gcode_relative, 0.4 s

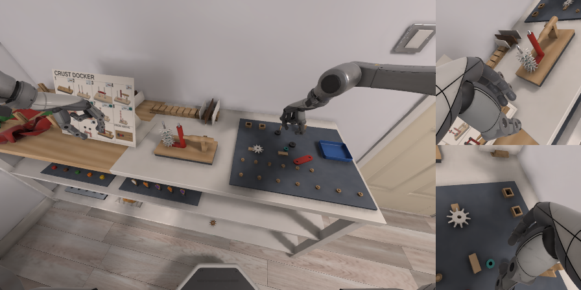R 613 -294 120, -21 -10 -97, 87 43 -23, 18, tips 16 26 123, 17 74 124, 7 47 80, -11 44 71. L 511 406 204, 0 0 -100, -78 62 0, 30, tips 15 -28 135, 26 -74 136, 7 -74 135, -11 -44 71. Base. Head 0 46. Camera 135 0 530, 70 0 -72, 0 -100 0

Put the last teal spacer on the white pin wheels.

T1 G91 G1 X-0.9 Y-13.4 Z-46.0 A-0.1 B0.1 C0.5 S15.4
T1 M100 (thumb) -0.4 0.9 0.0
T1 M100 (index) -0.5 -0.3 -1.0
T1 M100 (middle) 0.5 -0.5 0.9
T2 G91 G1 X0.0 Y0.0 Z0.0 A0.0 B0.0 C0.0 S29.8
